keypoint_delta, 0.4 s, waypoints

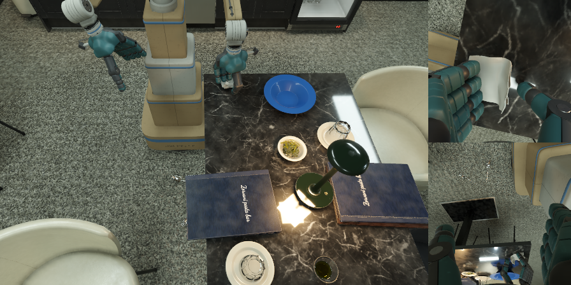R -339 749 799, 37 93 -4, 11 0 99, 156, tips 0 -96 181, 43 93 184, 14 93 184, -14 93 184, -43 93 184. L 96 861 838, 1 100 -2, 38 -3 -92, 62, tips 0 45 180, 43 -43 183, 14 -43 183, -14 -43 183, -43 -43 184. Camera 1630, 2 86 51, 100 -2 0

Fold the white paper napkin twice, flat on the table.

R500500500t500500500i500500500m500500500r500500500l500500500 L505497487505501510496498496t500501500i500502500m500502500r500502500l500500500
